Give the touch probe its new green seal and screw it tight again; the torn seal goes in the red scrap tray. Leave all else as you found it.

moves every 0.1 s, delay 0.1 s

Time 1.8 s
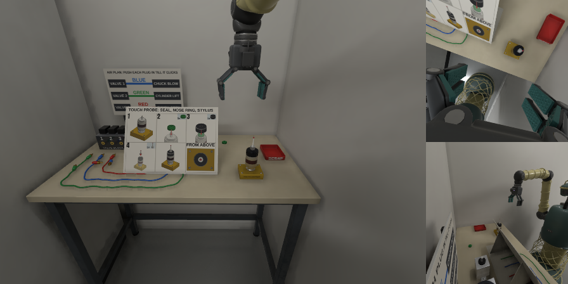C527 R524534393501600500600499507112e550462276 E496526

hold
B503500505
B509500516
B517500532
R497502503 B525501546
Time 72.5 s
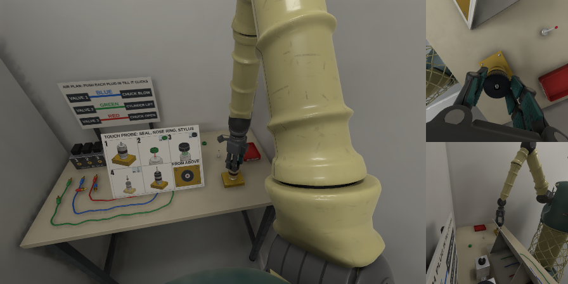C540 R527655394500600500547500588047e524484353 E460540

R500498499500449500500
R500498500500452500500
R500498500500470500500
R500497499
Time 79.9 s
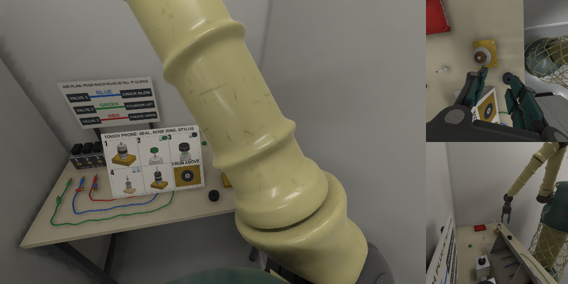C540 R518642385500600500478500403046e478485330 E460540

R519514519
R510523510
R503523504e507512520
R500517501
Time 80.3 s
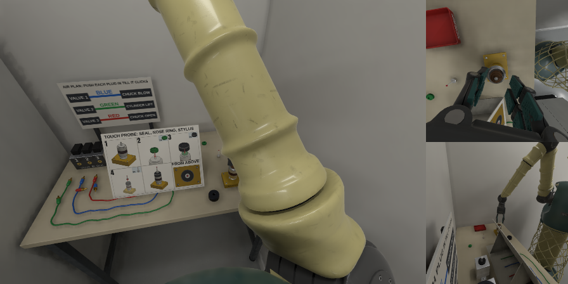C540 R526648393500600500478500403046e485489342 E460540

R499511499
R499508498
R500505499
hold
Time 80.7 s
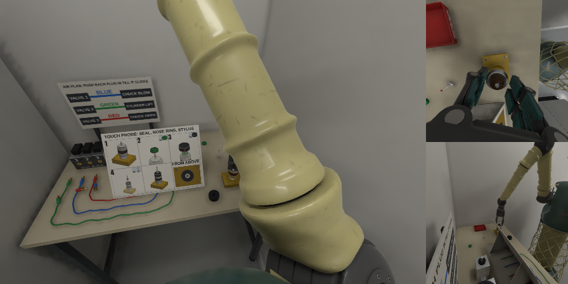C540 R527654394500600500478500403046e487493347 E460540

hold
R499499499500500500474
hold
R500500500
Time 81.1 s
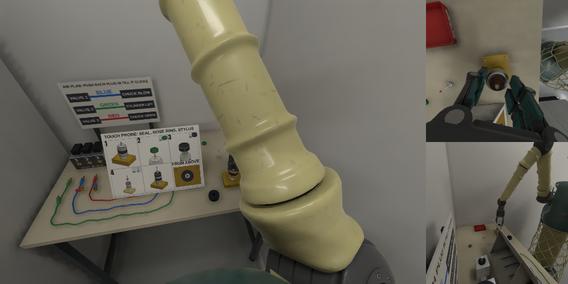C540 R527655394500600500478500403044e487493347 E460540

hold
hold
hold
R500494500500500500490
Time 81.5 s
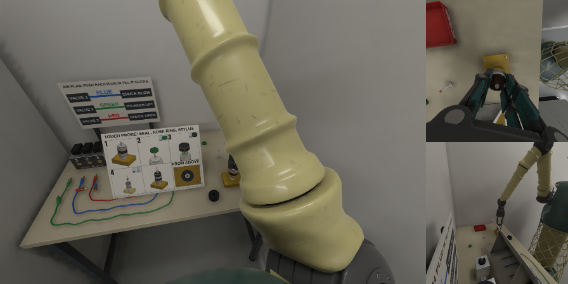C540 R527655394500600500478500403026e487493347 E460540

R500486500
R500479500
R501476502500499500500
R506480510500496500500
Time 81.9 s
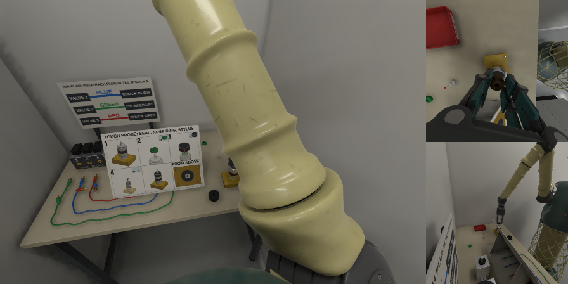C540 R527648394500600500478500403026e485490343 E460540

R511488521500493500500
R517501533500491500500
R523511543500489500500e519518532
R525515547500488500500e522522537
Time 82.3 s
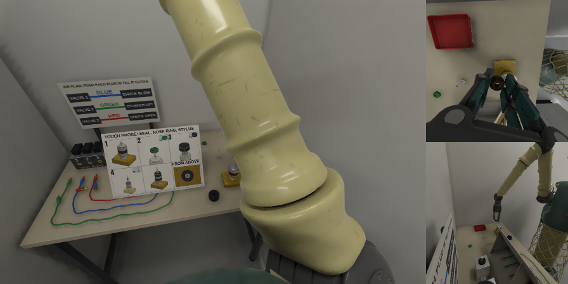C540 R532645405500600500489500401026e488490345 E460540

R525515548501487500500e525521535
R525514548502487500500
R525514547501488500500
R525515547501488500500
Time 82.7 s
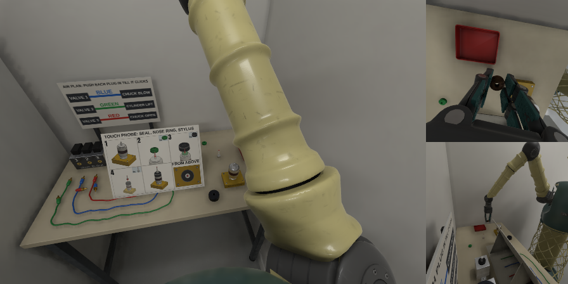C540 R544652426500600499508499400026e498500361 E460540

R523519545501487500500
R518526535501489500500
R512531524502491500500
R506527512502494500500
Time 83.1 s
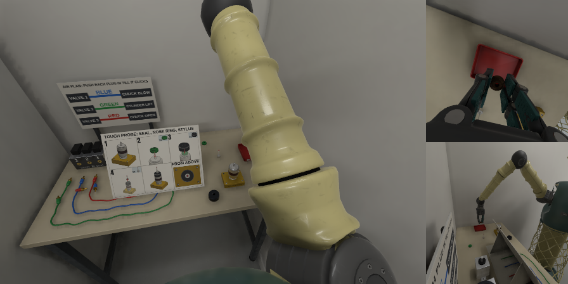C540 R553662443500600499525499403026e509513374 E460540

R501519503
R499509499
hold
hold
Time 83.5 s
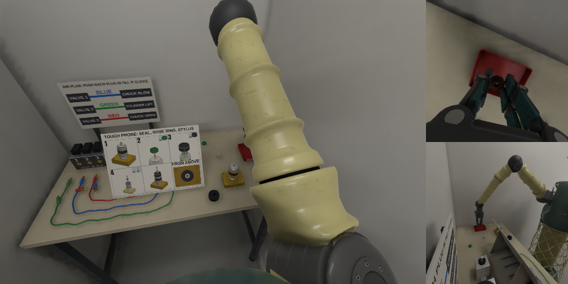C540 R554669445500600500529500404026e513519379 E460540

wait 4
R499499499
hold
hold
hold
R499506497
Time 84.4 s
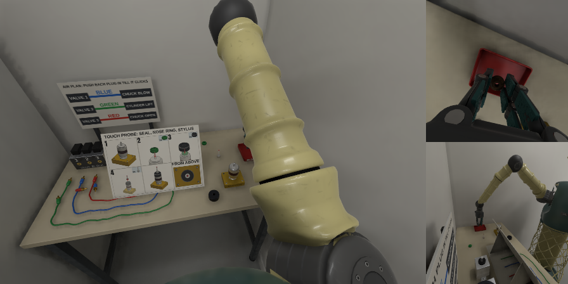C540 R554669445500600500529500404026e513519378 E460540

R499513495
R500519495
R500520498e500514507
R500516499e499512506
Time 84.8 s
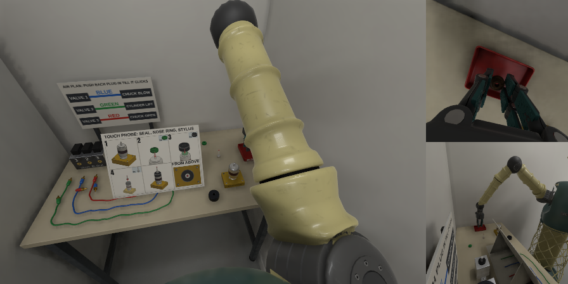C540 R554674444500600500529500404026e514521380 E460540

R499510499e501507504
R500507498e502505503
R500505499e502504502
hold
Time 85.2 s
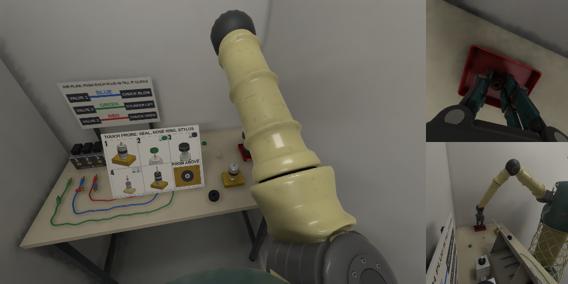C540 R554680443500600500529500404026e514526382 E460540

R499500500500500500514
hold
hold
hold
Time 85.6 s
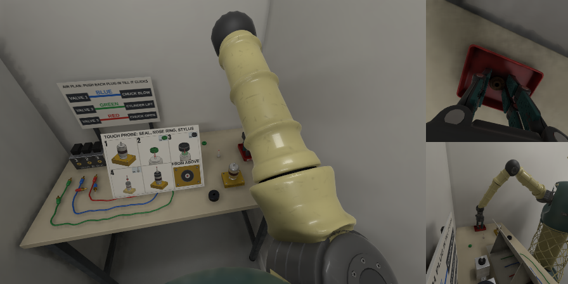C540 R554681443500600500529500404040e515526382 E460540

R500499499
hold
hold
R500489499
R499479500
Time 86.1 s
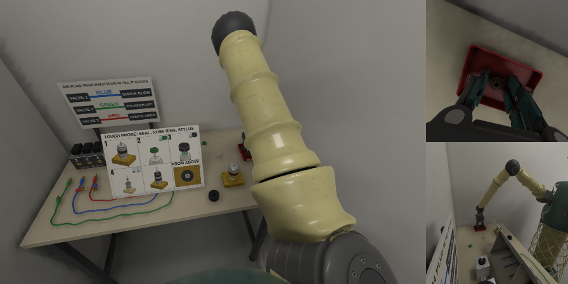C540 R554680443500600500529500404040e515526382 E460540

R494473501500501500500
R487473503500503500506
R474481508500506499500
R460492513500509499500
